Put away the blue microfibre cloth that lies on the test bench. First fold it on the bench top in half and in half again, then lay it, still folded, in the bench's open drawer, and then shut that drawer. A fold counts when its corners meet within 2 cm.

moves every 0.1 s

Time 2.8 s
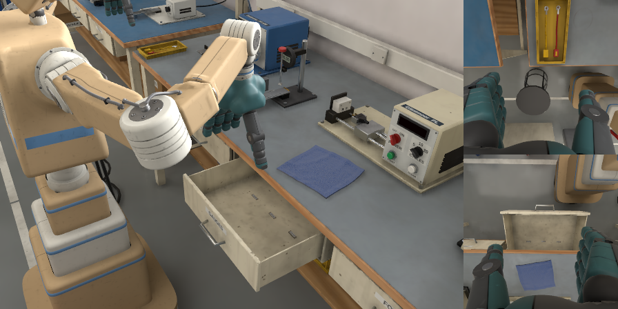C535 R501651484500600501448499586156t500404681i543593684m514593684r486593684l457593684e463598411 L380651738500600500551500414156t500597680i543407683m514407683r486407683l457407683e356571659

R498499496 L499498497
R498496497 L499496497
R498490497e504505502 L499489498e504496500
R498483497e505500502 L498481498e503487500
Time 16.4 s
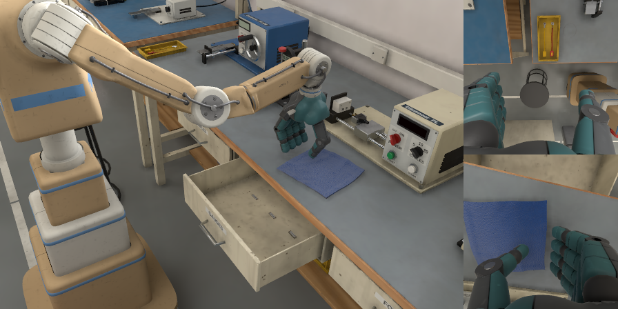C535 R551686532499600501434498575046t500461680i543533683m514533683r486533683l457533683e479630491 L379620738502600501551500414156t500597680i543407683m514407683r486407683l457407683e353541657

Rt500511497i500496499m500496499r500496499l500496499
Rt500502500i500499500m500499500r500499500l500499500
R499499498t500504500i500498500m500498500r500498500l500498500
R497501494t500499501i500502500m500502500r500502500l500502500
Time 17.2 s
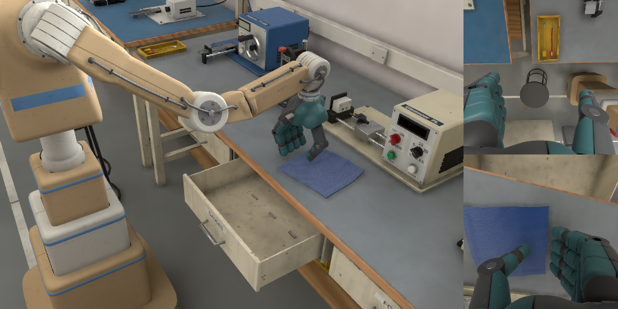C535 R549688530498600502433497574042t500465680i543533683m514533683r486533683l457533683e478632488 L379620737502600501551500414156t500597680i543407683m514407683r486407683l457407683e353541657

hold
hold
R499499498500500499500
R499500498
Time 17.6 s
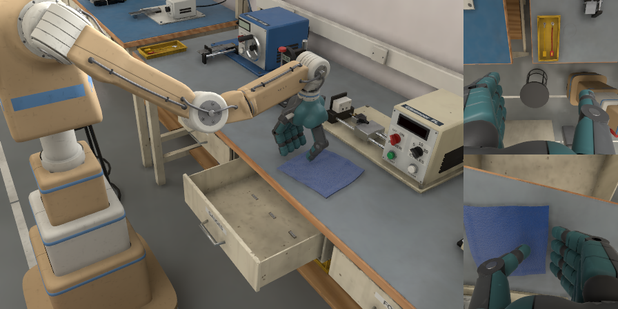C535 R549688530499600502433498574042t500465680i543533683m514533683r486533683l457533683e478632488 L379620737502600501551500414156t500597680i543407683m514407683r486407683l457407683e353541657

R499501498
R499501499499500500500
R499503499
R499504499
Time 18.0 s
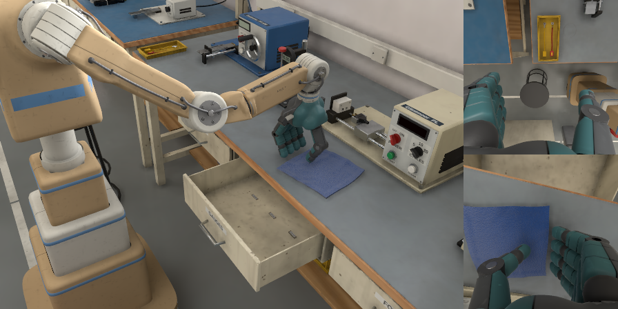C535 R549689530499600501433499574042t500465680i543533683m514533683r486533683l457533683e478632489 L379620738502600501551500414156t500597680i543407683m514407683r486407683l457407683e353541657

R499504499
R499504499
R499504498
R499504498
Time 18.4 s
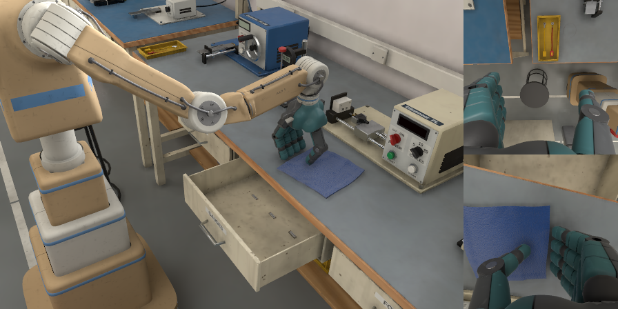C535 R549691530499600501433499574042t500465680i543533683m514533683r486533683l457533683e477633489 L379620737502600501551500414156t500597680i543407683m514407683r486407683l457407683e353541657

R499499499 L499498496
R499498499
hold
R499499498t500499500
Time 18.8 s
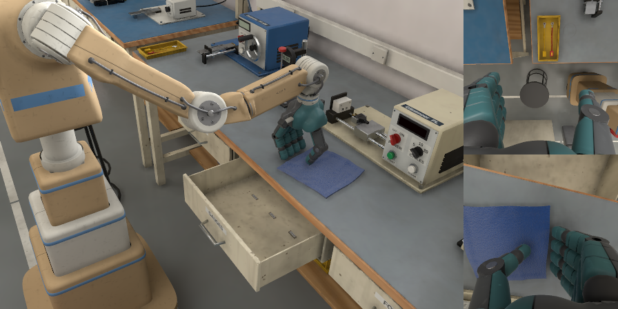C535 R549691530499600500433499574042t500465680i543533683m514533683r486533683l457533683e477633489 L379620737502600501551500414156t500597680i543407683m514407683r486407683l457407683e353541657

hold
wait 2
Rt500504500i500496500m500496500r500496500l500496500
hold
Rt500505500i500496500m500496500r500496500l500496500
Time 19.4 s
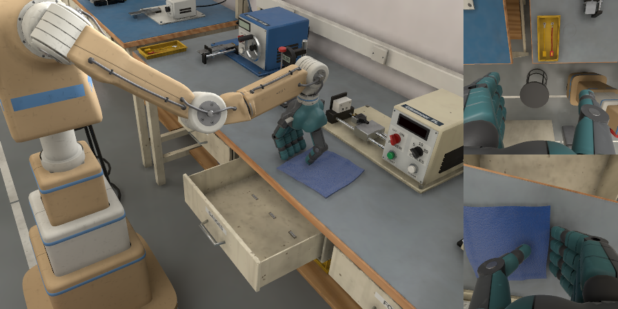C535 R549691530499600500433499574038t500466680i543530683m514530683r486530683l457530683e477633489 L379620737502600501551500414156t500597680i543407683m514407683r486407683l457407683e353541657

Rt500505500i500496500m500496500r500496500l500496500
Ri500496500m500496500r500496500l500496500
Rt500504500i500496500m500496500r500496500l500496500
Rt500504500i500496500m500496500r500496500l500496500
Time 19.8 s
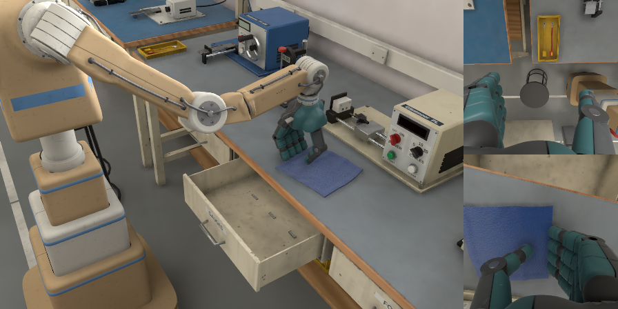C535 R549691530499600500433499574029t500471680i543526683m514526683r486526683l457526683e477633489 L379620737502600501551500414156t500597680i543407683m514407683r486407683l457407683e353541657

R499500499t500504500i500496500m500496500r500496500l500496500
R499501499t500504500i500496500m500496500r500496500l500496500
R499501499t500504500i500496500m500496500r500496500l500496500
R499502499t500504500i500496500m500496500r500496500l500496500
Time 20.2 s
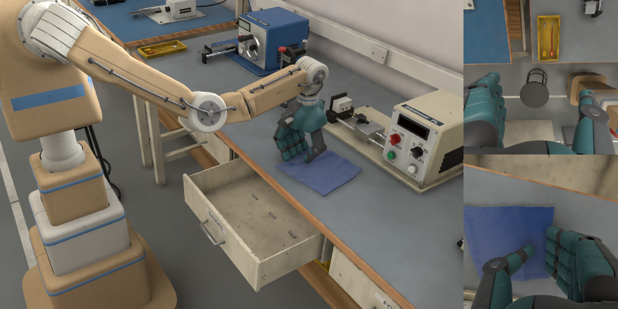C535 R549691530499600500433499574021t500474680i543521683m514521683r486521683l457521683e477633489 L379620737503600501551500414156t500597680i543407683m514407683r486407683l457407683e353541657

Ri500496500m500496500r500496500l500496500
Rt500503500i500496500m500496500r500496500l500496500
Rt500503500i500496500m500496500r500496500l500496500
Rt500503501i500496501m500496501r500496501l500496501
